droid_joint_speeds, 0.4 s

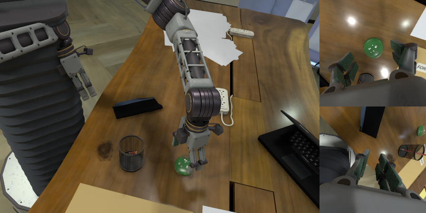R joints 72 -1 -116 120 -145 83 50, 243 158 130, 37 23 -90, 92 -17 34, 28. L joints 46 44 -56 77 61 -83 -75, 619 339 82, 0 0 -100, 98 -18 0, 96. Torso joints 461. Camera 922 -29 717, -58 44 -69, 54 84 9

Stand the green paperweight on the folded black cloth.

[0.00, 0.00, 0.00, 0.00, 0.00, 0.00, 0.00, 0.75, -0.05, -0.10, -0.03, -0.19, -0.05, 0.13, -0.07, 0.15, 0.000]
